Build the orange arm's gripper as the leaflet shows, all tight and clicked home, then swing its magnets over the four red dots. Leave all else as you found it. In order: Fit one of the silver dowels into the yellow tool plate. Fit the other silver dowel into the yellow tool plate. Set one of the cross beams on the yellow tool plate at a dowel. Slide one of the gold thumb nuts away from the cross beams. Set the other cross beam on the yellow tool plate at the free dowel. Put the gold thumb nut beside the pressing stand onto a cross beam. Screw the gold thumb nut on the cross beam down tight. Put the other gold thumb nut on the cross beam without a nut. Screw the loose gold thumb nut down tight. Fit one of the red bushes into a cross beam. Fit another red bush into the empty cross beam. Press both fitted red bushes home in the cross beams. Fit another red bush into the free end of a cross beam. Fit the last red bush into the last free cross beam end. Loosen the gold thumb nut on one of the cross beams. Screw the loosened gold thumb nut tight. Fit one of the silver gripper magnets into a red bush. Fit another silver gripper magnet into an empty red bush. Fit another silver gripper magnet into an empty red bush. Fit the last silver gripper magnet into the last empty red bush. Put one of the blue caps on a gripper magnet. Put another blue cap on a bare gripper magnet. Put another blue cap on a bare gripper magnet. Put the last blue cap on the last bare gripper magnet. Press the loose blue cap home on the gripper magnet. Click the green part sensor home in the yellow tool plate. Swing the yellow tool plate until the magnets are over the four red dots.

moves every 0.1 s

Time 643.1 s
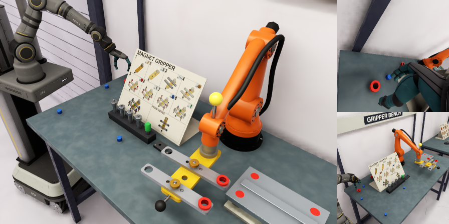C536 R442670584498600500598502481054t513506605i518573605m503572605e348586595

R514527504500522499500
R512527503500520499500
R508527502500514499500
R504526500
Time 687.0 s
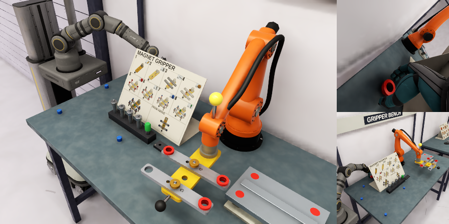C536 R505689558499600500569501427054t513506605i518572605m503572605e416608593

hold
hold
Rt500504500i500494500m500495500
hold
Rt500504500i500494500m500495500
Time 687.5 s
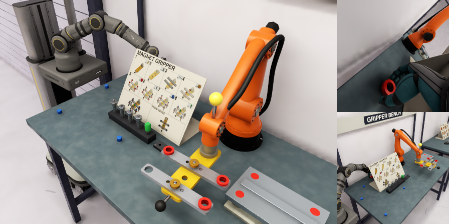C536 R505689558499600500569501427047t513509605i518567605m503569605e416608593

Rt500504500i500495500m500495500
Rt500504500i500495500m500495500
Rt500504500i500495500m500495500
Rt500504500i500496500m500495500
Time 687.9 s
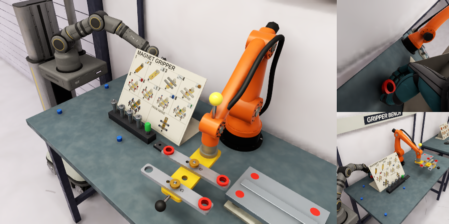C536 R505689558499600500569501427038t513512605i518563605m503564605e416608593

Rt500504500i500496500m500495500
Rt500505500i500496500m500495500
Rt500505500i500496500m500495500
Rt500501500i500501500m500499500
Rt500505499i500498500
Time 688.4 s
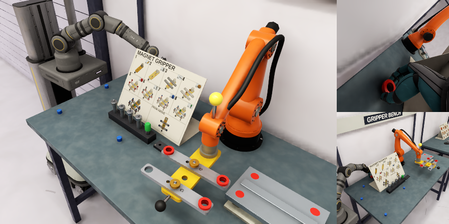C536 R505689558499600500569501427031t513515605i518559605m503559606e416608593

Rt500510498i500496499m500498499
Rt500511498i500494499m500497499
Rt500511498i500493498m500495498
Rt501510498
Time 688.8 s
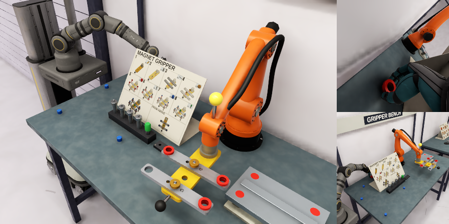C536 R505689558499600500569501427030t513517605i518559605m503559605e416608593

hold
hold
hold
hold
R499493500
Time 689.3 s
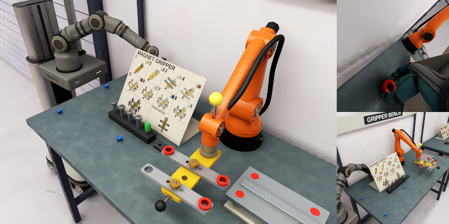C536 R505689558499600500569501427029t513517604i518558605m503559605e416608593

R498487500
R498480501
R496476502
R490476508
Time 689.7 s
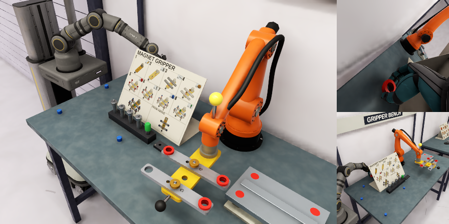C536 R505684559499600500569501427029t513517604i518558605m503559605e415605593

R481478515
R473482521
R469485524
R468487523
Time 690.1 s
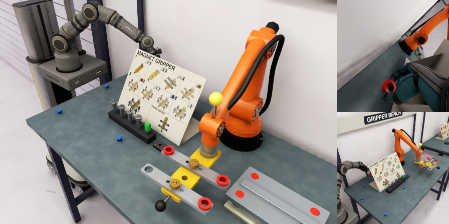C536 R499678564500600500569500428029t513517604i518558605m503559605e408596598

R467488521
R466487518
R465486516
R464484514
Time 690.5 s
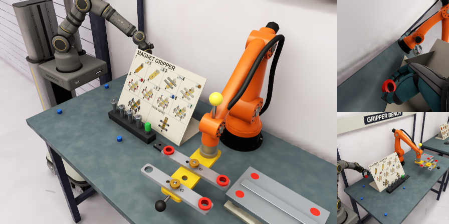C536 R486673571500600500569500428029t513517604i518558605m503559605e399587603

R462483513
R462483512
R462484512
R462484511
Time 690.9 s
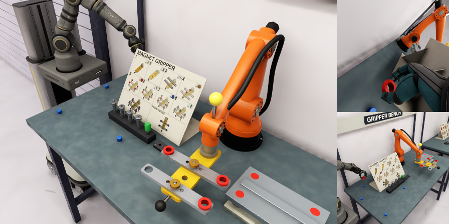C536 R475668575500600500569500428029t513517604i518558605m503559605e387580605

R462484510
R463484508
R464484504
R466483499
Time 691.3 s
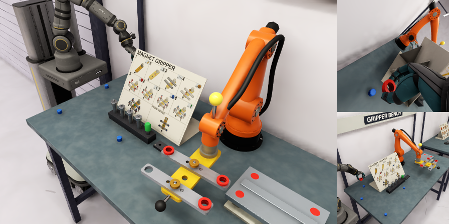C536 R463663579500600500569500428029t513517604i518558605m503559605e374576604

R467482493500499501500
R469481487
R470480482
R471479480501499501500
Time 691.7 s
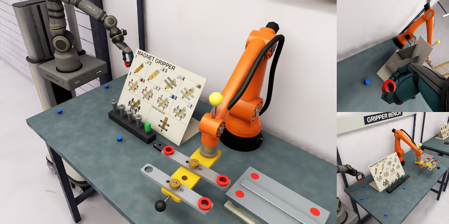C536 R451656575500600500570500428029t513517604i518558605m503559605e361575603

R471478479501498501500
R470478479
R469479478500498500500
R469479478500498500500
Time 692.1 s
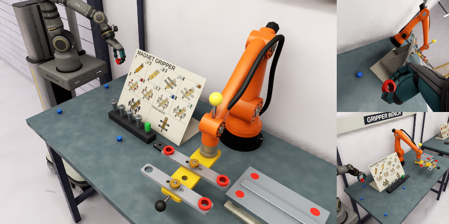C536 R441649569499600501571501430029t513517604i518558605m503559605e348576602

R471479478
R475481480500499501500
R479484483500499501500
R485488487
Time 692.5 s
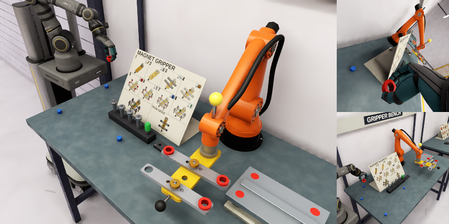C536 R432643562499600501572501431029t513517604i518558605m503559605e338579601

R489492491
R494495494
R497498497
hold
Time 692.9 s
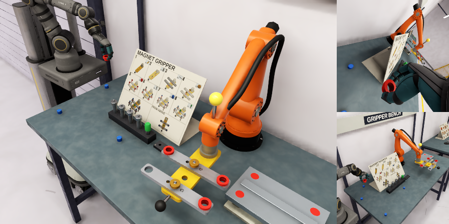C536 R429641560499600501573501431029t513517604i518558605m503559605e335580601

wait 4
R501500499
hold
hold
R501500499
hold
hold
B499497501
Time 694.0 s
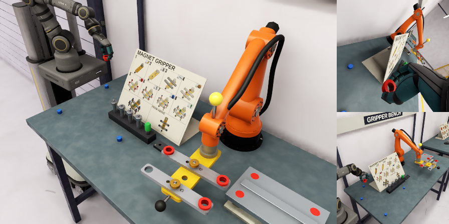C536 R429641560499600500573501431029t513517604i518558605m503559605e336580601

B495488505
B489475510
B483462516
B478452520
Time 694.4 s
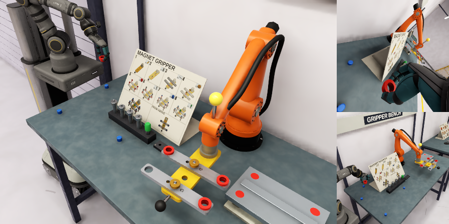C536 R422641557499600500574501433029t513517604i518558605m503559605e328580596

B475445523
B474441524
B474441524
B476445523
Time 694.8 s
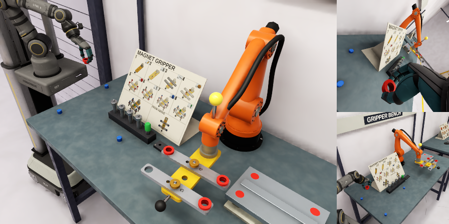C536 R404641550499600500578501438029t513517604i518558605m503559605e307580582

B479452520
B483462516
B489475511
B495488506
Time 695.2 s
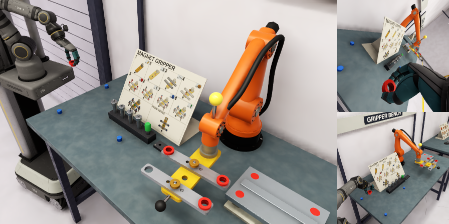C536 R391641543499600501581501442029t513517604i518558605m503559605e293579572

B498494505
B496491511
B493482521
B491474530
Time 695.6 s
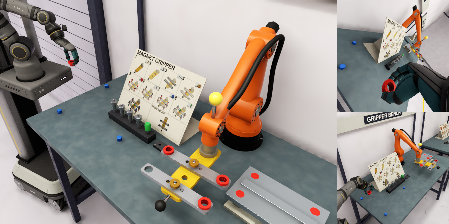C536 R390641544499600500583501444029t513517604i518558605m503559605e290580568

B489466539
B487459547
R500500499 B484452555
B483446562
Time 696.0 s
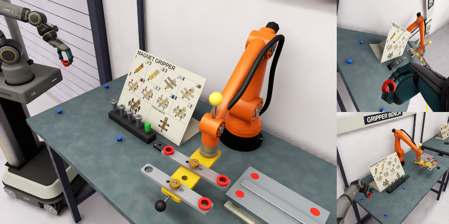C536 R382641543499600500589501455029t513517604i518558605m503559605e281580555

B481440568
B481436573
B480432577
B479429580
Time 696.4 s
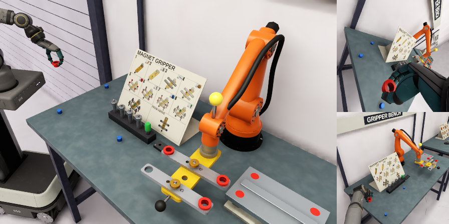C536 R371641541499600500597501474029t513517604i518558605m503559605e269580532

B478427583
B478426584
B479426584
B479427583
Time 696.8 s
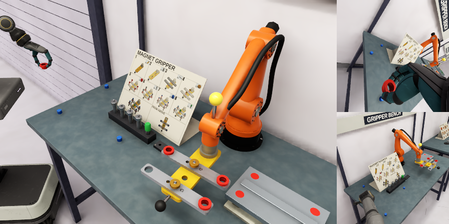C536 R358641535499600500600501497029t513517604i518558605m503559605e262579503

B479429581
B479432578
B480435574
B482439569
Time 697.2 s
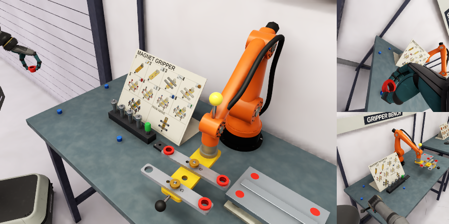C536 R348641527499600499598501519029t513517604i518558605m503559605e261579475

B483444563
B485451557
B486458549
B488465541
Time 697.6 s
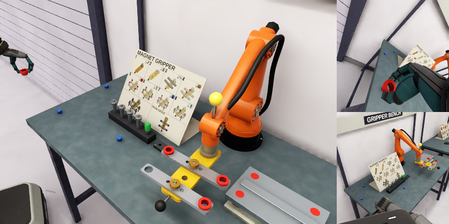C536 R342641520499600499594501535029t513517604i518558605m503559605e265579454

B490472532
B493479524
B496487514
hold
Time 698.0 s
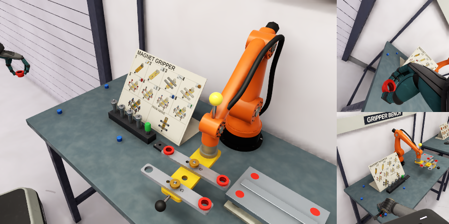C536 R340641516499600499591501541029t513517604i518558605m503559605e267579445

B502495501
B505488500
B509479500
B512471499
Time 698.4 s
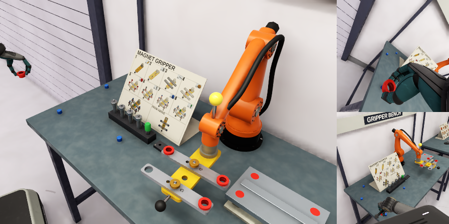C536 R343641514499600499591501542029t513517604i518558605m503559605e271580442

B515463500
B517456500
B520450500
B522444500
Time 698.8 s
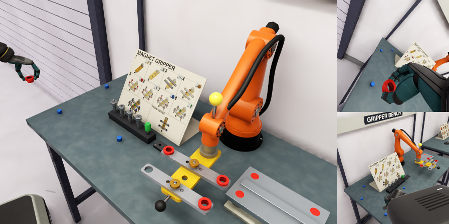C536 R356641505499600499591501542029t513517604i518558605m503559605e285580431

B525439500
B526435500
B527432500
B528430500
